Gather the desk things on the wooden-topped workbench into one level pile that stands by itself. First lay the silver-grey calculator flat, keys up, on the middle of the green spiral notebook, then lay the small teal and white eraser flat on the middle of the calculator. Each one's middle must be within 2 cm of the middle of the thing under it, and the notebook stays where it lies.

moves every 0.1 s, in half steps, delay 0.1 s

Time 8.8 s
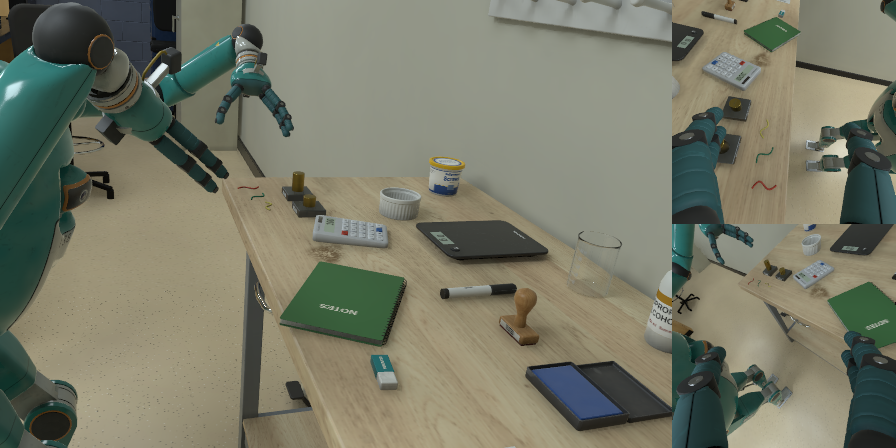C521 R451557445521564574584526453126t500425646i512574647m488574647e408578366 L463573569519565426407486465126t500575645i512426647m488426647e392576630

hold
R498492500e511502504 L500492500
R496476499500500498500e524500510 L498472498500500498500e501482494
R495458497e531488515 L496452499501500496500e500466488
R495448497502500498500e527474516 L496442501e498452486
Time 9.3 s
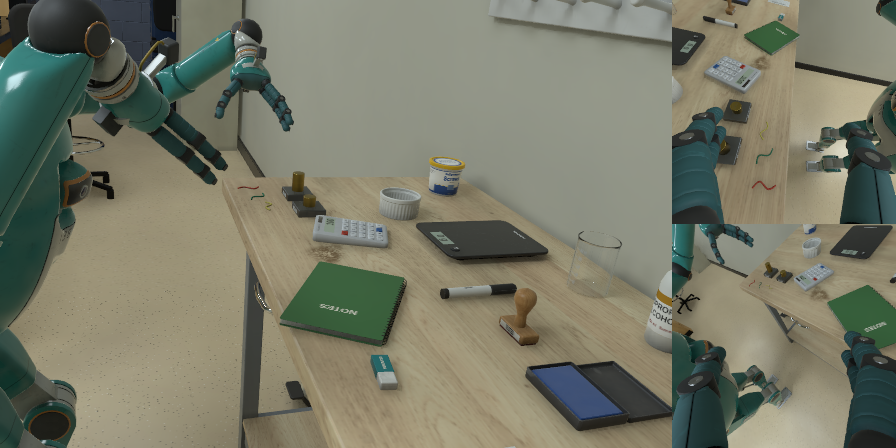C521 R451552445522563574585525453126t500425646i512574647m488574647e413577368 L463567569520565426407488465126t500575645i512426647m488426647e392572628

R498444498e523464515 L498442500e497446484
R500454500e514464512 L500454498e493450485
R502460500e508466511 L500462500e491452483
R502474502498500502500e502474510 L502478502e489460480
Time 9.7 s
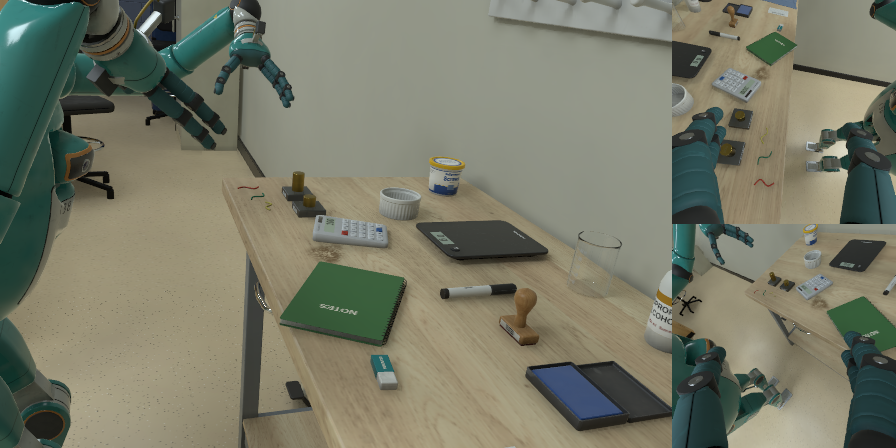C521 R450541445522562575585525454126t500425646i512574647m488574647e416569371 L462556569520565426407488465126t500575645i512426647m488426647e391560625

R507490503e502484512 L504496501499500504500e489472480
R509504503499502504500e504500510 L506512501
hold
hold
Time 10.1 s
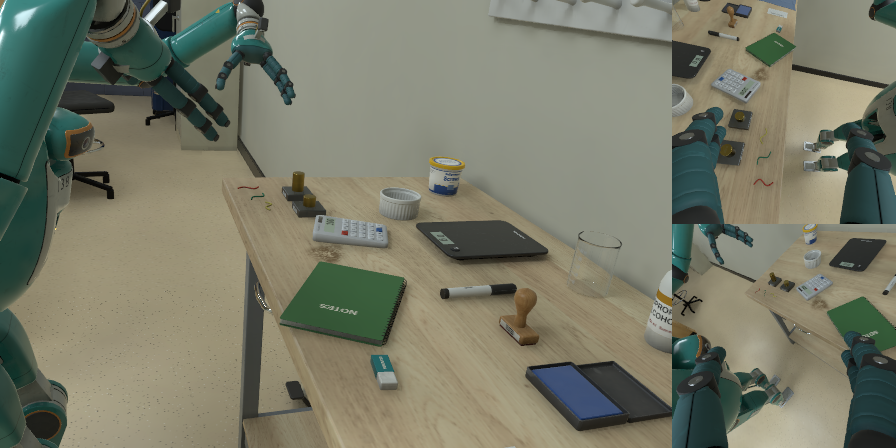C521 R452541445521564574584527453126t500425646i512574647m488574647e416568373 L463557569518564426407485465126t500575645i512426647m488426647e390558622

hold
hold
L512508488502492498500t500498501i500502501m500502501
L529522477502482498500t500489504i500509503m500509503
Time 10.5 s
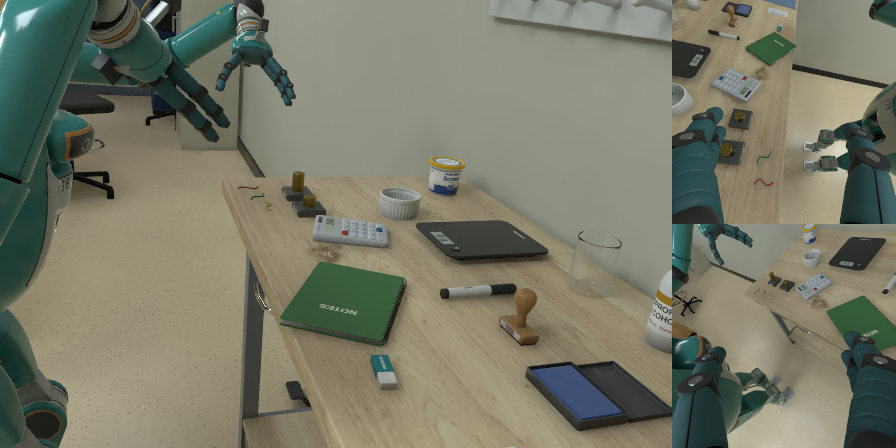C521 R451541445521564574584527453126t500425646i512574647m488574647e417568372 L465558568522565427409487461126t500574646i512427647m488427647e390558622

L541534465503474495500t500496501i500502501m500502501
L548536460505470493500t500489504i500509503m500509503
L553540455505466493500t500481503i500515503m500515503
L557544452503466493500t500503499i500498499m500498499
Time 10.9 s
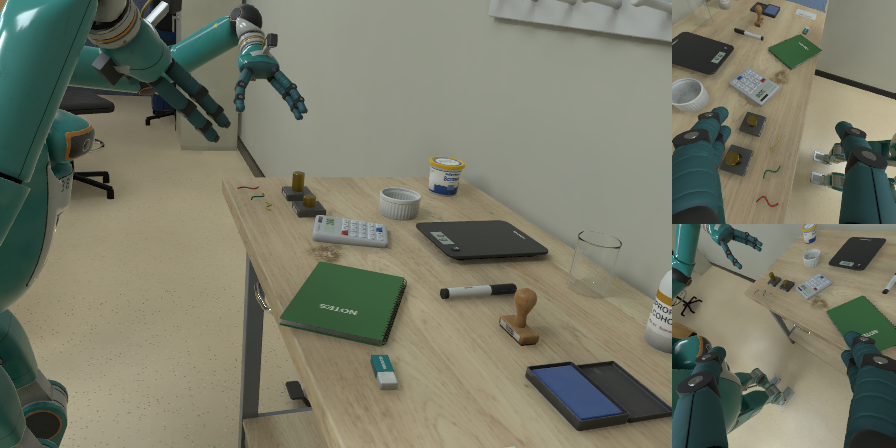C521 R451541445521564574584527453126t500425646i512574647m488574647e417568372 L475565560538566435418492444110t500563650i512436650m488436650e391562621

L557544452503466493500t500497500i500502500m500502500
L555544452505464493500t500513495i500490496m500490496
L555542452505464493500t500498499i500501499m500501499
L555542452505466493500t500489501i500508501m500508501
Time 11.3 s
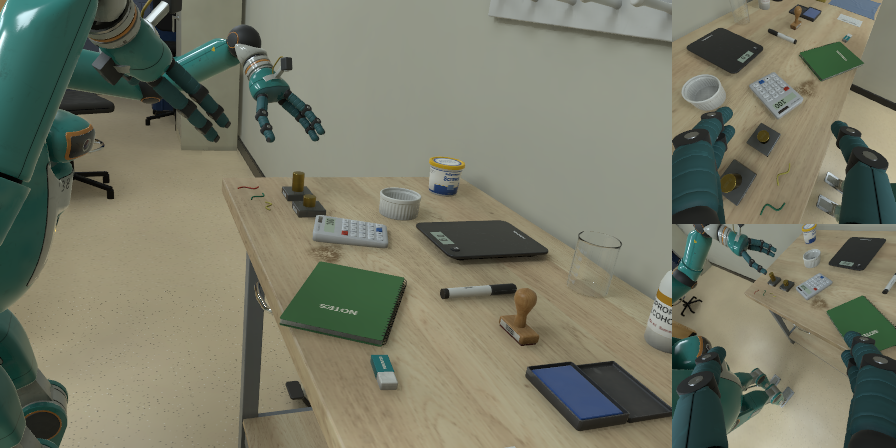C521 R451541445521564574584527453126t500425646i512574647m488574647e417568372 L489576549557566451437497423114t500565648i512434648m488434648e396565616

L555544454505466493500t500505498i500497499m500497499
L555546452505464493500
L555546454505464493500
L555546454505464493500e539532431
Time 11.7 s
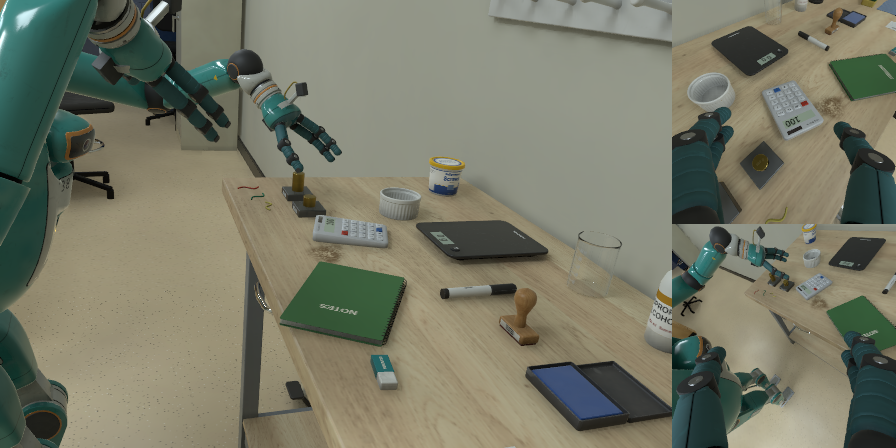C521 R451541445521564574584527453126t500425646i512574647m488574647e417568372 L500585541569564467455502411121t500569646i512432648m488432648e404570605

L553550455505466493500
L553554455505464493500i500499499m500499499
L550556459505464493500
L542556463505468493500
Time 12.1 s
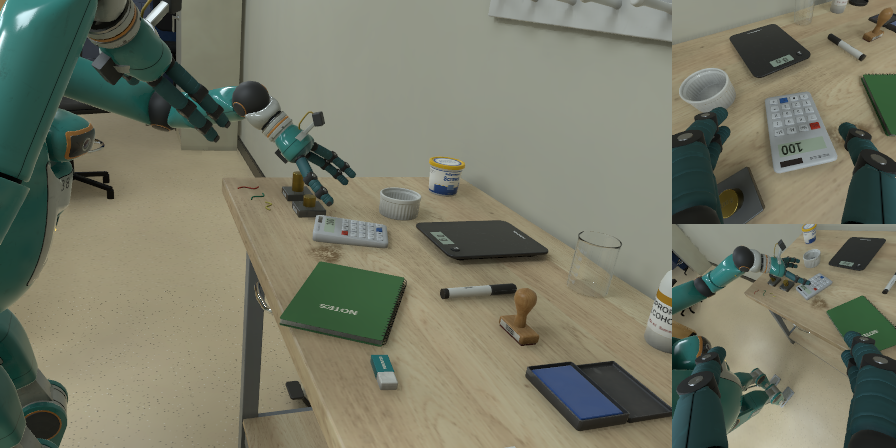C521 R451541445521564574584527453126t500425646i512574647m488574647e416568372 L511596532578561488479507402123t500571645i512430647m488430647e412576588

L530548475503478495500
L518534487502488498500e511504468
L509520494e508492489
L504510497500498500500e506490499
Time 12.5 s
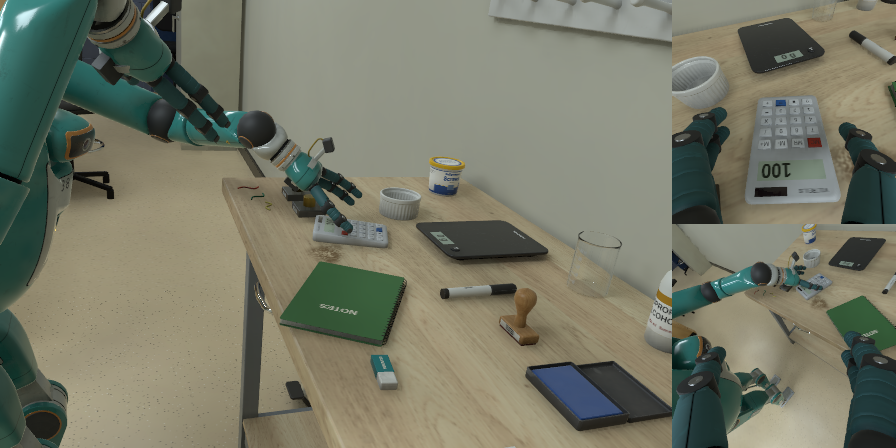C521 R451540445521564574584527453126t500425646i512574647m488574647e416568372 L516604528580560497490508401124t500571645i512430646m488430646e415577580

L502504500e502494502
hold
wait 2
Lt500498500i500501500m500501500
L500504498t500494502i500505502m500505502
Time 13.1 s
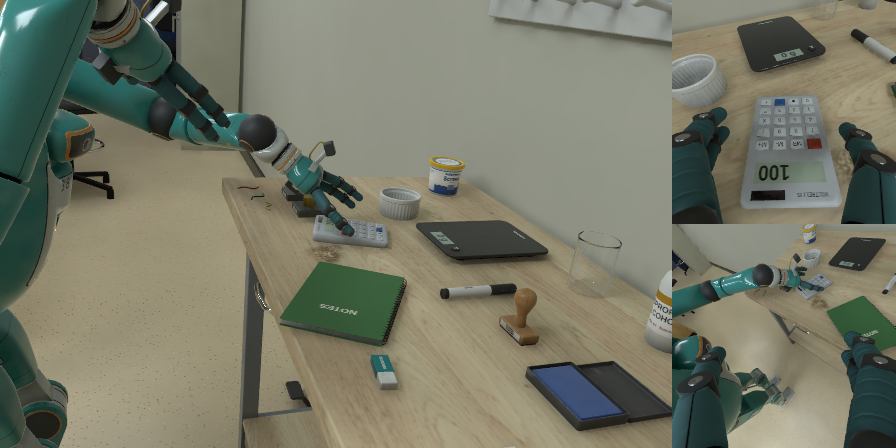C521 R451540445521564574584527453126t500425646i512574647m488574647e416568372 L516604528580560497490508401124t500571645i512430646m488430646e415577580

L497508496t500497500i500503500m500503500
L497510494t500493502i500506502m500506502
L499508494t500487502i500510502m500510502
L499508496t500499500i500501500m500501500
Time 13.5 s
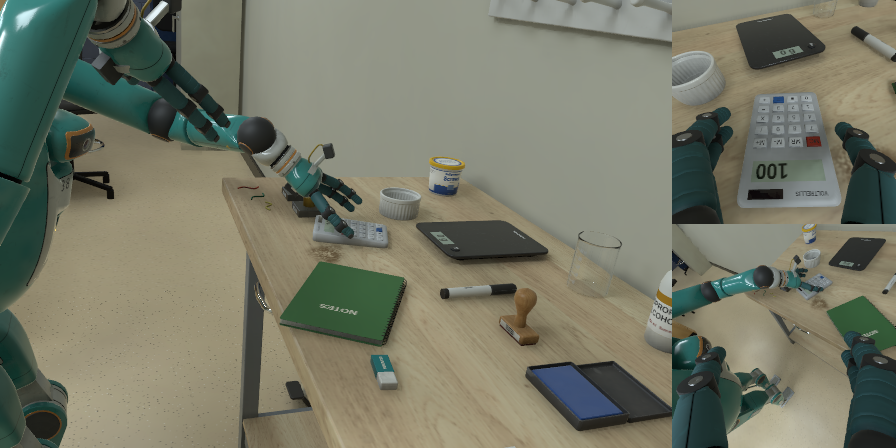C521 R451540445521564574584527453126t500425646i512574647m488574647e416568372 L516606527580560497490508401113t500565647i512435648m488435648e415577579

L499508496t500505498i500497498m500497498
L500510498i500494498m500494498
L500510498
L500510500
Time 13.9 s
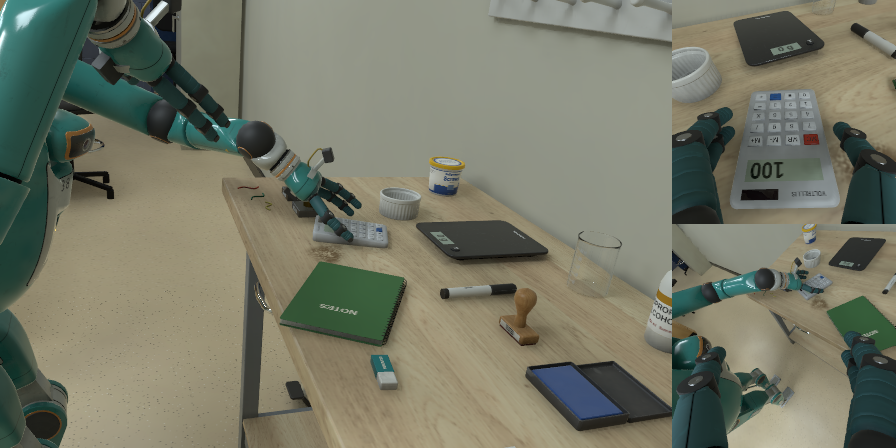C521 R451540445521564574584527453126t500425646i512574647m488574647e416568372 L516608526580560497490508401115t500567646i512434647m488434647e415578579

L500510500t500501500
L500510500
L500510498
L500510500
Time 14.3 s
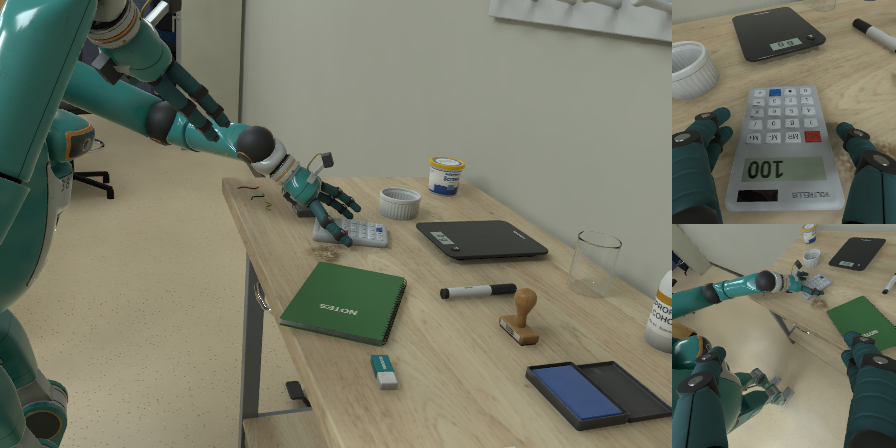C521 R451540445521564574584527453126t500425646i512574647m488574647e416568372 L516610526580560497490508401118t500568645i512434647m488434647e415579579

L500510500
L500510500
L500500500
hold
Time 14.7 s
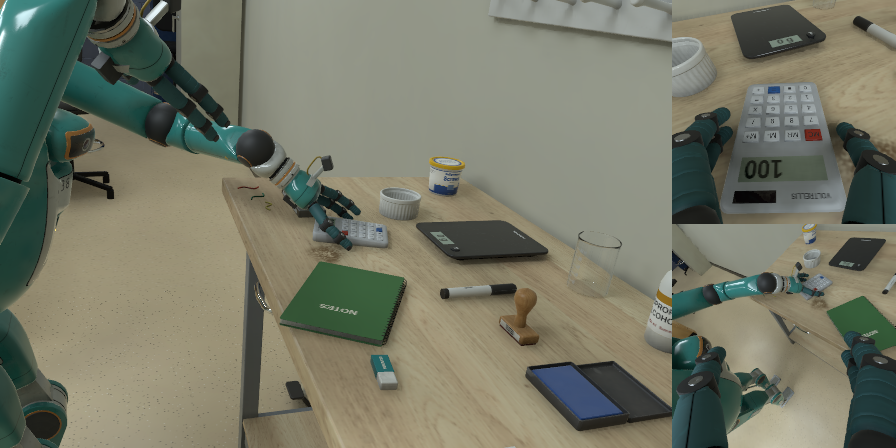C521 R451540445521564574584526453126t500425646i512574647m488574647e416568372 L516611526580560497490507401117t500568646i512434647m488434647e414580579

hold
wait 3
Lt500497500i500502500m500502500
Lt500488500i500511500m500511500
Lt500487500i500512500m500512500
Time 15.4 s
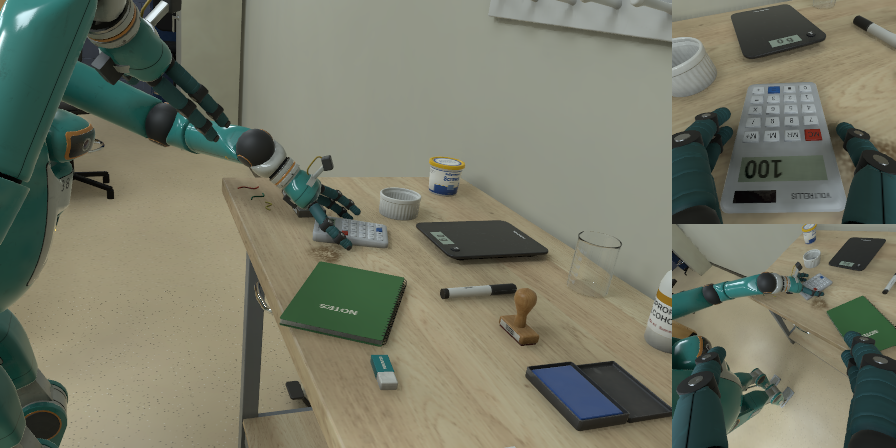C521 R451540445521563574584527453126t500425646i512574647m488574647e416568372 L516611526580560497490508401111t500565646i512437647m488437647e414580579

Li500511500m500511500
Lt500494500i500511500m500499500
Lt500505500i500501500m500501500
Lt500501502i500501501m500505501
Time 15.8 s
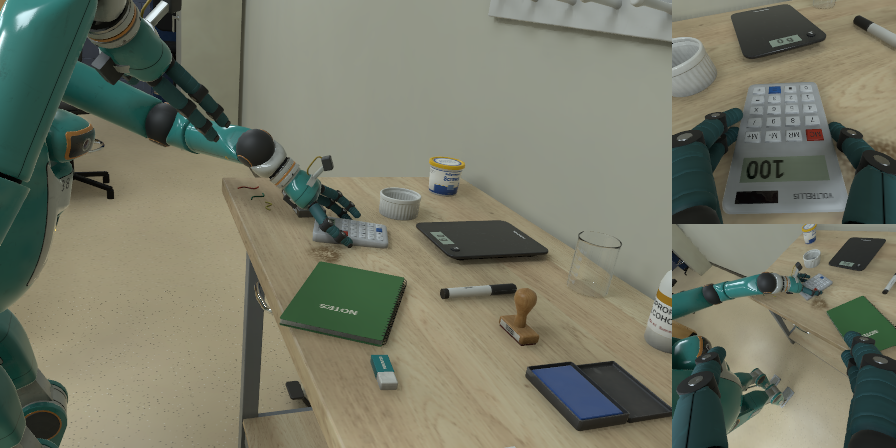C521 R451540445521563574584527453126t500425646i512574647m488574647e416568372 L516611526580560497490508401096t500559646i512449647m488442647e414580579

Lt500496502i500503501m500510501
Lt500492502i500505501m500510501
Lt500489501i500509500m500512500
Lt500489500i500507499
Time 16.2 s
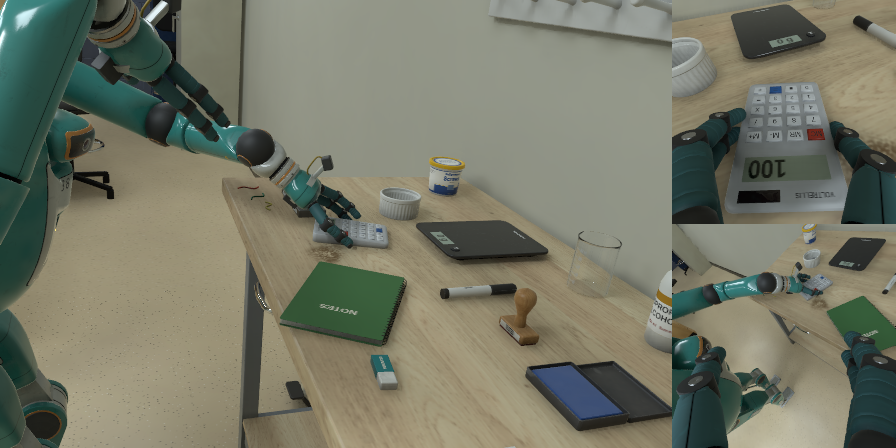C521 R451540445521564574584527453126t500425646i512574647m488574647e416568372 L516611526580560497490508401091t500558647i512454648m488445647e414580579

Lt500489500i500506499m500513500
Lt500488500i500505500m500515500
Lt500488500i500504500m500517500
hold
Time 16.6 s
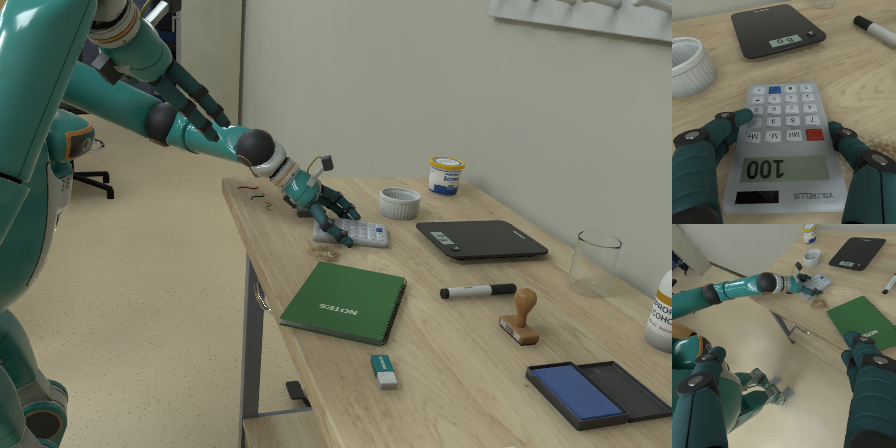C521 R451540445521563574584527453126t500425646i512574647m488574647e416568372 L516611526580560497490508401087t500556646i512460647m488445647e414580579

L500498500
L500480500500502500500
L500458498500504500500
L498440478500512500500
L498436450500522500500
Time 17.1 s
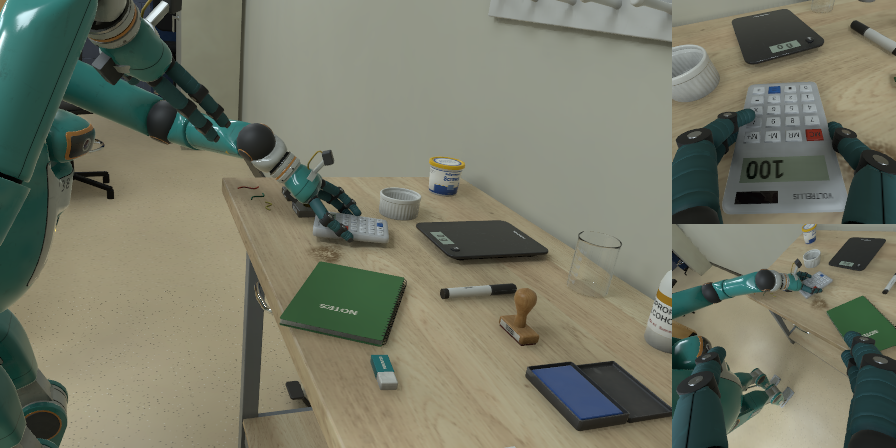C521 R451540445521563574584526453126t500425646i512574647m488574647e416568372 L515603524580560494486508401086t500556646i512461647m488444646e416576580

L495454422500528500500
L494480402500530502500
L492498390500532502500
L494500388500532500500
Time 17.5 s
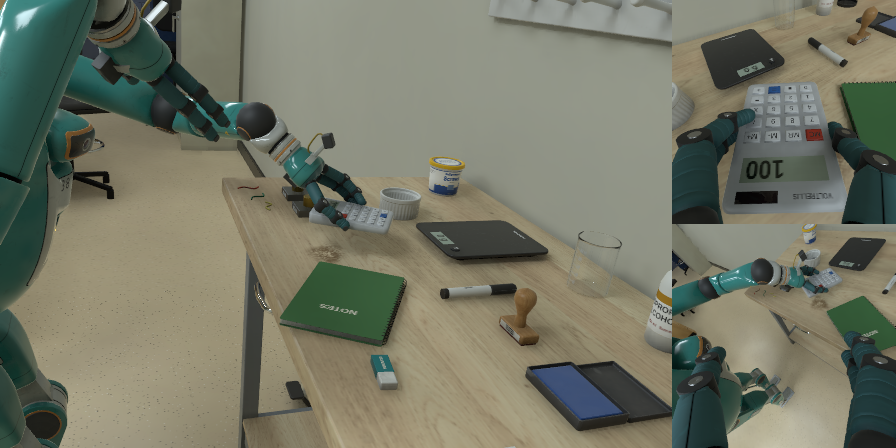C521 R451541445521564574584527453126t500425646i512574647m488574647e416568372 L515597508577561479468508406086t500556646i512461647m488444646e420571572

L492502390500532500500
L492500392500532500500
L492502392500532500500
L494504390500532500500
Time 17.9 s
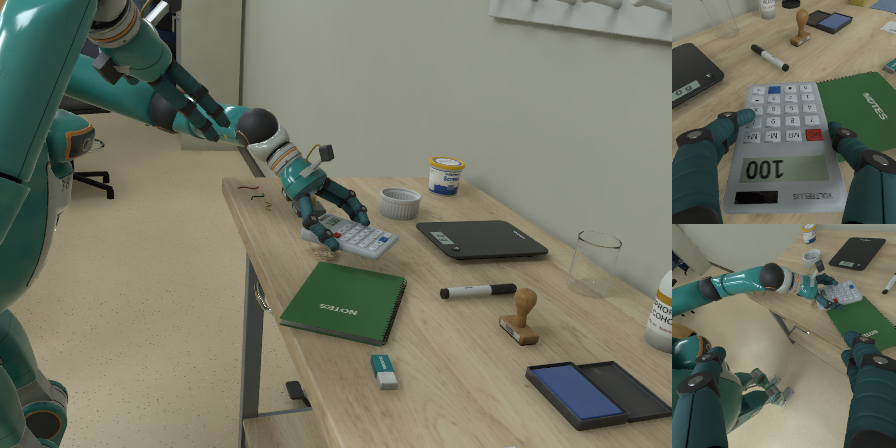C521 R451540445521564574584526453126t500425646i512574647m488574647e416567372 L513598480568561460444509418086t500556646i512461647m488444646e423567559

L495510395500530500500
L494518404500528500500
L495526432498522500500
L496530462498512500500
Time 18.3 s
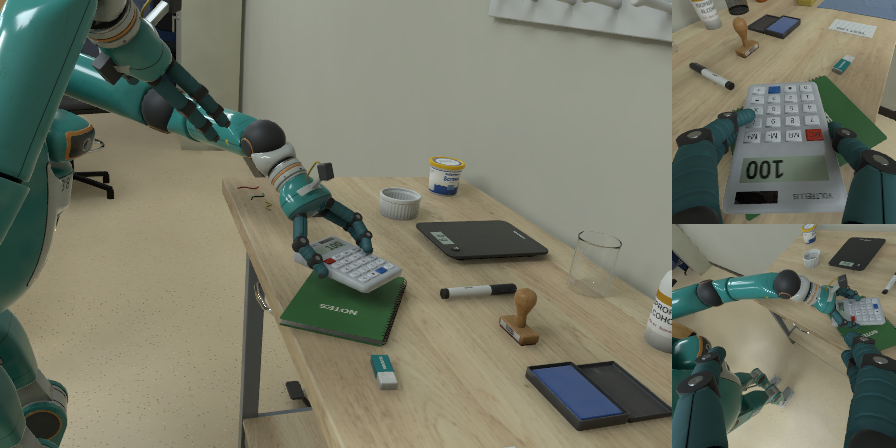C521 R451540445521564574584526453126t500425646i512574647m488574647e416567372 L512601461560561448430508429086t500556646i512461647m488444646e422564542

L500524486500506500500
L499514494
hold
hold
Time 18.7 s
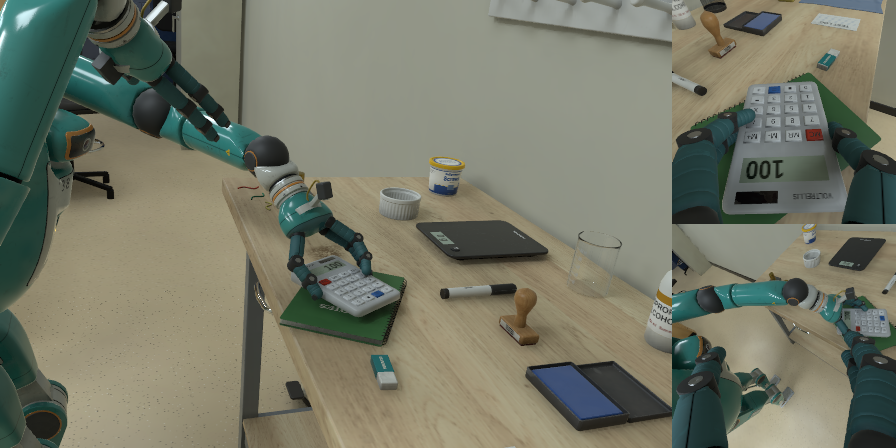C521 R451540445521564574584526453126t500425646i512574647m488574647e416568372 L511605458557561445427508432086t500556646i512461647m488444646e421565539

hold
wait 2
L502502500
L504504501
L505506503
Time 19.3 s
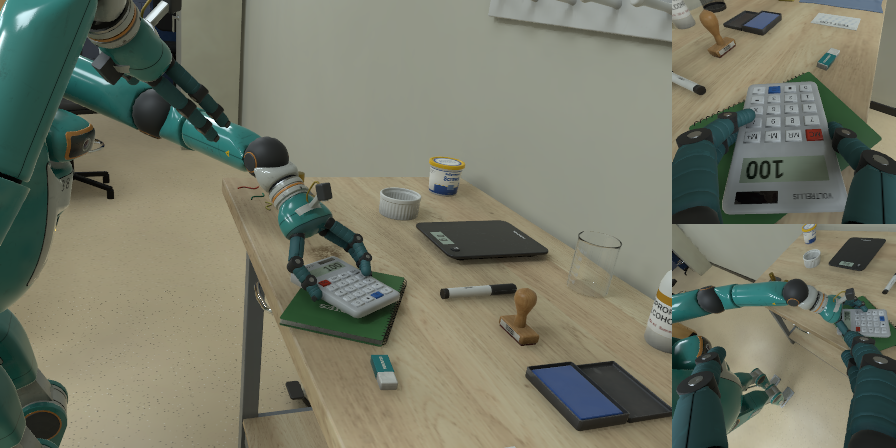C521 R451540445521564574584527453126t500425646i512574647m488574647e416568372 L512605458557561445427508432086t500556646i512461647m488444646e421565538

L507506503
L505508503
L502508500
L500512500
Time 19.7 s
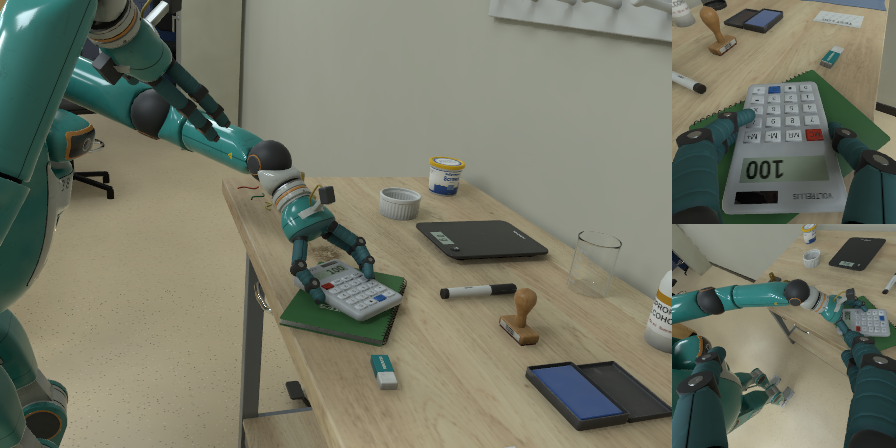C521 R451540445521563574584527453126t500425646i512574647m488574647e416568372 L513607459557561445427508432086t500556646i512461647m488444646e421565537

L500512500
L500500500
hold
hold
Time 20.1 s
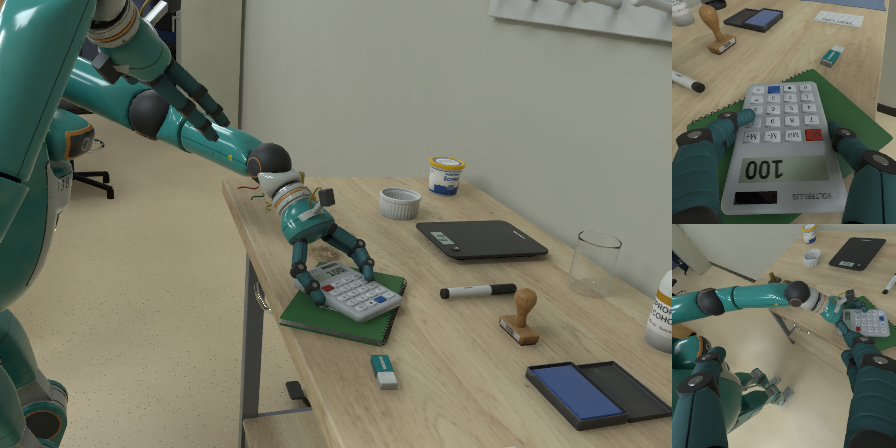C521 R451541445521564574584527453126t500425646i512574647m488574647e416568372 L513607459557560445427508432086t500555646i512461647m488444646e421565537

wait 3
Lt500494501m500511501
L500498500t500499500m500501500
L500496500t500501500i500498500m500499500
Lt500502500i500497500m500497500
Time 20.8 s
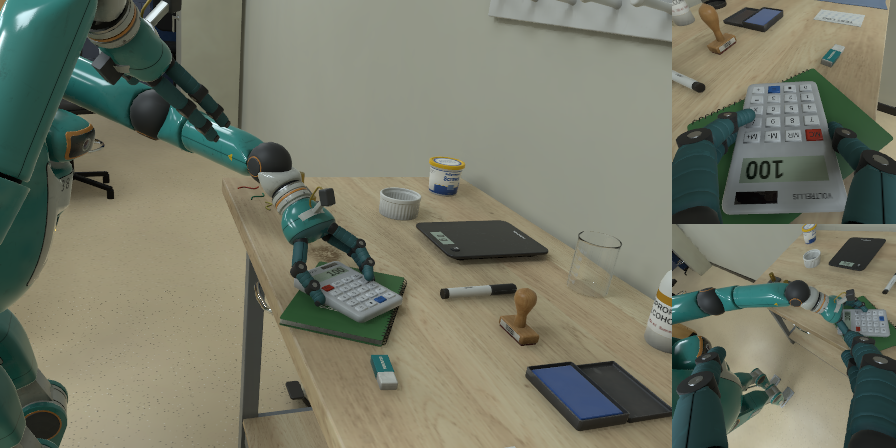C521 R451540445521564574584527453126t500425646i512574647m488574647e416568372 L513607459557561445427508432087t500556646i512461647m488443646e421565537

L500496500t500504500i500495500m500497500
L500496500t500506500i500489500m500493500
Lt500509499i500479499m500490500
Lt500505499m500494500
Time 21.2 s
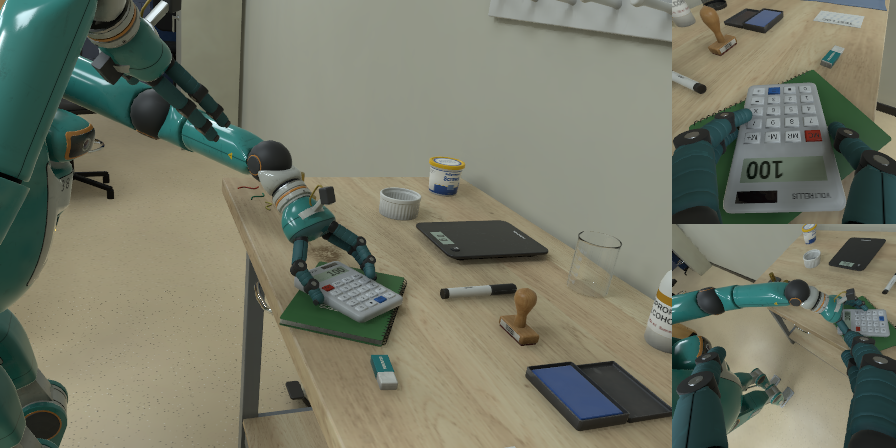C521 R451540445521563574584526453126t500425646i512574647m488574647e416568372 L513606459558561445427508432098t500561646i512453647m488438646e421565537

Li500487499m500500501
Li500495500m500504500
Lt500499500
R502502500t500504500i500496500m500496500 L500496500
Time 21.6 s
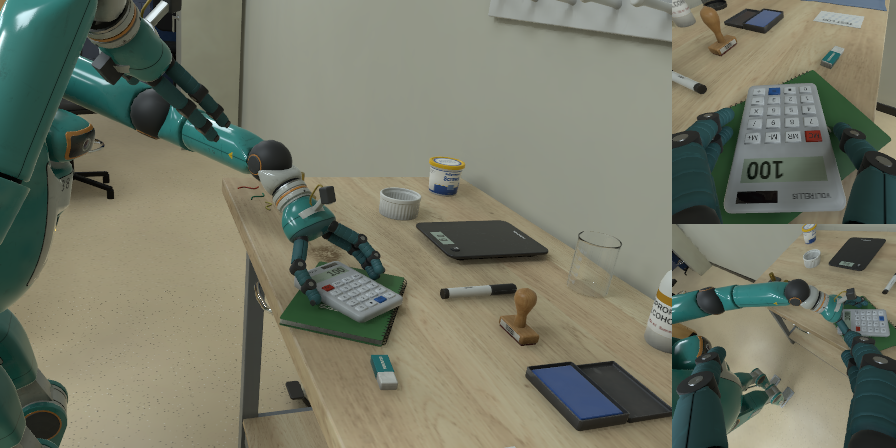C521 R451540445521564574584527453126t500425646i512574647m488574647e416568372 L513606459558561445427508432111t500565645i512437647m488436647e421565537

R515514493498506498500t500512500i500488500m500488500 L500478500
R534528484495510497500 L498458502
R553542475495516495500t500510499i500489499m500489499 L483444517
R568554471493522493500t500507499i500490499m500490499 L467440534
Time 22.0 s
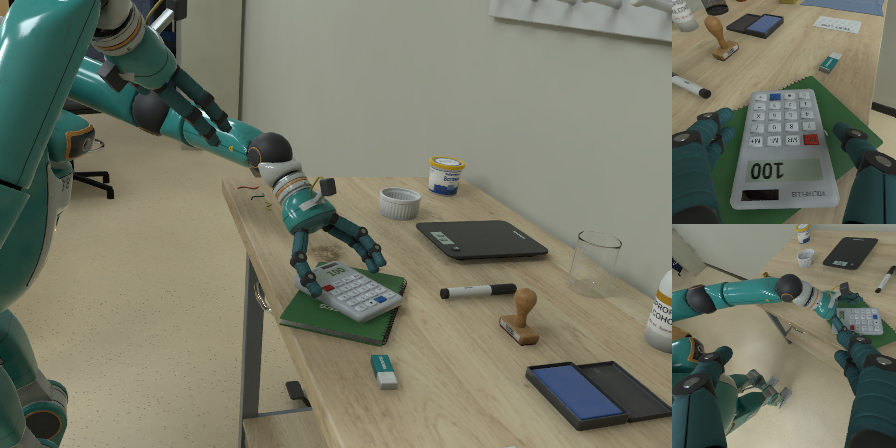C521 R456545443526565572582524448109t500436646i512562647m488562647e415571373 L512600459558561445427508432110t500564645i512437647m488437646e423562542

R574560470491524493500t500506500i500489500m500489500 L450450551
R576562467490526491500t500506500i500495500m500495500 L439462559500500500500
R577564465490526491500t500506500i500494500m500494500 L435470563
R579566465490526491500t500508500i500495500m500495500 L435474563e487516591
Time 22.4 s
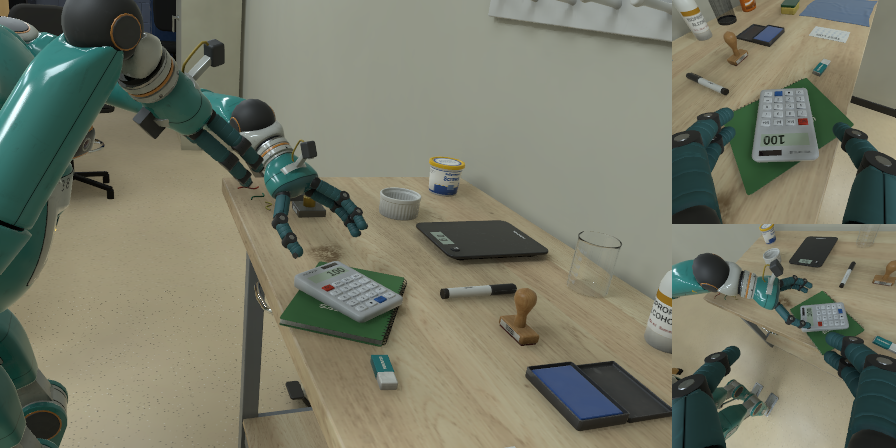C521 R475559435543567560571515432091t500445645i512552647m488552647e411578374 L499589472558560445427509432110t500564645i512437647m488437646e423563565

R579564465490526491500t500499500i500497500m500497500 L439476559
R579566465489528492500t500508501i500490500m500490500 L446480554
R581564464489528492500t500502500i500499500m500499500 L458482541
R581566464490526489500i500499500m500499500 L470488527
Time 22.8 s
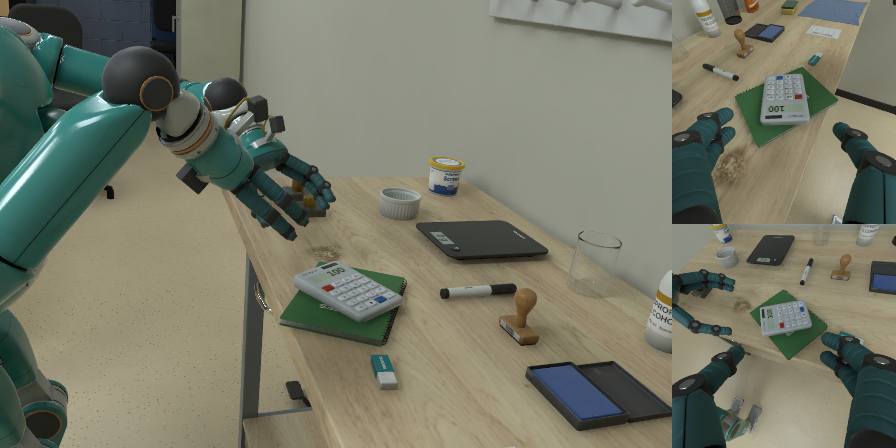C521 R490572428556568548560507420080t500449646i512546647m488546647e410583375 L489585482558560445427509432110t500564645i512437647m488437646e420565579

R579566465490526489500t500500499i500503500m500503500 L484496513
R579568465490528491500i500502500m500502500
R578568467490528491500e512528524 L500500500
R576570469490526491500e513534528
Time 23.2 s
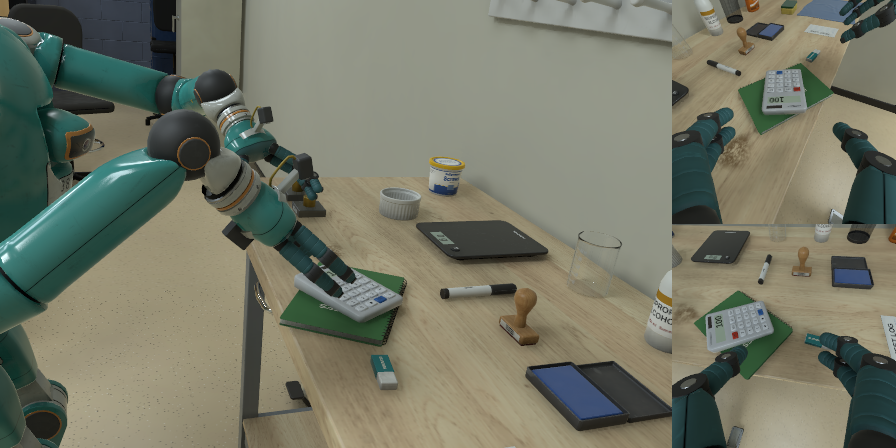C521 R507586420567567531544498410080t500451645i512547647m488547647e411588378 L486584485558561445427508432110t500564645i512437647m488437646e419565582

R568572472490524491500e511534529
R557570476492522491500e509532529
R540554483495516493500
R525538490497510494500
